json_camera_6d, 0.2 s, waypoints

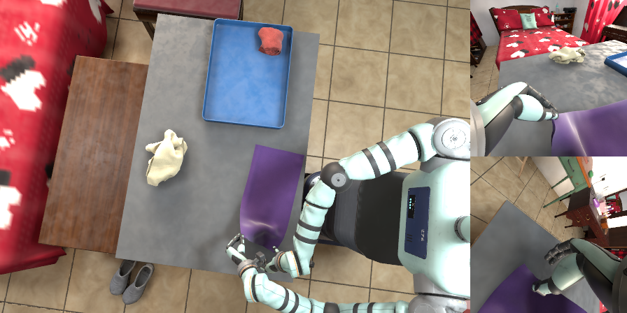R 125 358 1150, -10 -29 95, -59 79 18, 44, tips 12 11 105, 18 67 106, 3 67 106. L 18 278 1088, 27 -49 83, 96 10 -25, 0, tips 13 -36 105, 17 -43 106, 3 -41 107. Base. Camera 2034, 0 -12 -99
{"right": {"position": [0.125, 0.358, 1.150], "rotation": [0.801, 0.546, 0.245, -0.591, 0.787, 0.176], "gripper": 0.044, "thumb": [0.012, 0.011, 0.105], "index": [0.018, 0.067, 0.106], "middle": [0.003, 0.067, 0.106]}, "left": {"position": [0.018, 0.278, 1.088], "rotation": [-0.042, -0.865, -0.501, 0.962, 0.101, -0.254], "gripper": 0.000, "thumb": [0.013, -0.036, 0.105], "index": [0.017, -0.043, 0.106], "middle": [0.003, -0.041, 0.107]}, "base": [0.000, 0.000, 0.000]}

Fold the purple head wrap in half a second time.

{"right": {"position": [0.127, 0.356, 1.150], "rotation": [0.738, 0.647, 0.192, -0.674, 0.725, 0.146], "gripper": 0.044, "thumb": [0.012, 0.011, 0.105], "index": [0.018, 0.068, 0.106], "middle": [0.004, 0.067, 0.106]}, "left": {"position": [0.017, 0.280, 1.092], "rotation": [-0.042, -0.861, -0.507, 0.962, 0.102, -0.254], "gripper": 0.000, "thumb": [0.014, -0.050, 0.101], "index": [0.016, -0.033, 0.101], "middle": [0.003, -0.035, 0.103]}, "base": [0.000, 0.000, 0.000]}
